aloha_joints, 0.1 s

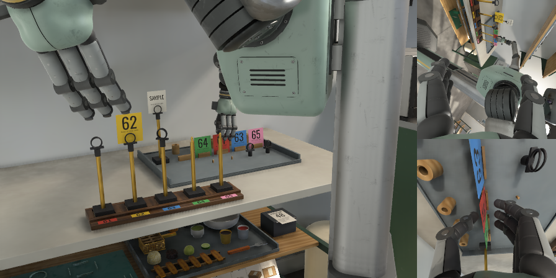R joints 80 70 -127 38 -50 41 -61, 400 -749 83, 10 12 -99, -69 72 2, 29, tips 0 -24 145, 23 22 147, 0 22 147, -23 22 147. L joints 56 142 -61 129 -41 85 -132, 206 365 496, 11 -87 -47, 24 -44 87, 126, tips 0 76 145, 23 -74 147, 0 -74 147, -23 -74 147. Torso joints 893. Base. Camera -89 827 527, 32 -91 -27, -95 -32 -3
[0.976, 2.484, -1.062, 2.251, -0.716, 1.484, -2.298, 1.00, 0.000, 0.076, 0.145, 0.023, -0.074, 0.147, 0.000, -0.074, 0.147, -0.023, -0.074, 0.147, 1.388, 1.215, -2.214, 0.664, -0.872, 0.711, -1.067, 0.23, 0.000, -0.024, 0.145, 0.023, 0.022, 0.147, 0.000, 0.022, 0.147, -0.023, 0.022, 0.147, 0.893, 0.000, 0.000, 0.000]

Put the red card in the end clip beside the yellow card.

[0.976, 2.482, -1.062, 2.250, -0.716, 1.483, -2.296, 1.00, 0.000, 0.076, 0.145, 0.023, -0.074, 0.147, 0.000, -0.074, 0.147, -0.023, -0.074, 0.147, 1.358, 1.203, -2.207, 0.647, -0.846, 0.723, -1.052, 0.23, 0.000, -0.024, 0.145, 0.023, 0.022, 0.147, 0.000, 0.023, 0.147, -0.023, 0.022, 0.147, 0.893, 0.000, 0.000, 0.000]
